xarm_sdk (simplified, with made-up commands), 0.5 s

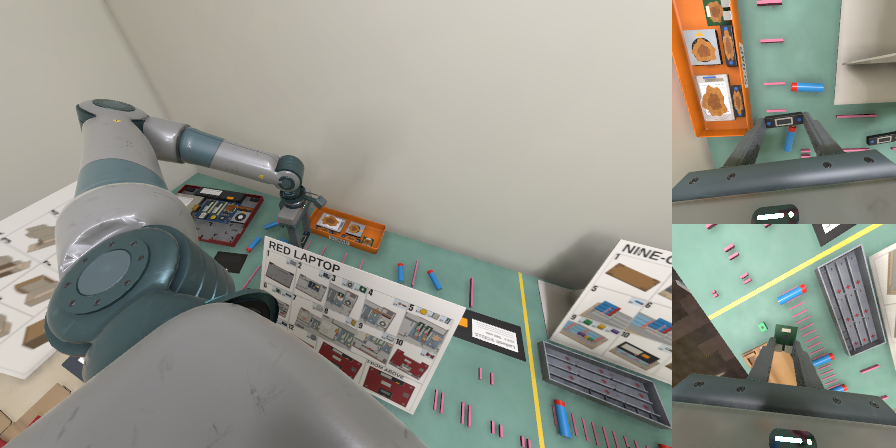R 402 -412 93, 0 0 -100, 95 -31 0, 32. L 391 432 67, 1 -1 -100, -92 -39 -1, 69. Base. Head 40 49. Camera 114 51 659, 50 43 -75, 64 -76 0
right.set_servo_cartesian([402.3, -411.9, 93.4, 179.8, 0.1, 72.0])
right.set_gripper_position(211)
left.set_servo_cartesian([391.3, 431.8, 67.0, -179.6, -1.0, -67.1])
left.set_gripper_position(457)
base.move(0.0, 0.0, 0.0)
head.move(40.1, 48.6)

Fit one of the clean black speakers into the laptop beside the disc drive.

right.set_servo_cartesian([402.2, -411.8, 93.6, 179.9, 0.1, 72.0])
right.set_gripper_position(2)
left.set_servo_cartesian([312.9, 566.2, 66.5, -182.0, 0.2, -41.2])
left.set_gripper_position(391)
